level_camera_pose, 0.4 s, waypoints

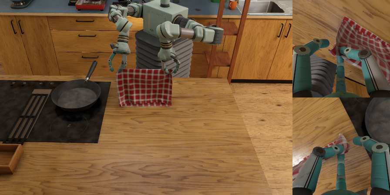R -143 778 1237, -12 81 -57, -53 43 73, 20, tips 0 -3 143, 33 19 147, -13 6 146. L 121 782 1230, 9 100 -1, -51 4 -86, 22, tips 0 5 144, 33 -19 147, -10 -8 146. Camera 980, 0 62 79, 100 -1 0
R464695559488581443447543573020t500500500i500500500m500500500 L530695557509600499449504414022t500500500i500500500m500500500

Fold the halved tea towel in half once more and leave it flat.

R464696563488585449447538576006t500505497m514492492 L530697561509600500449504414007t500493496m512510493
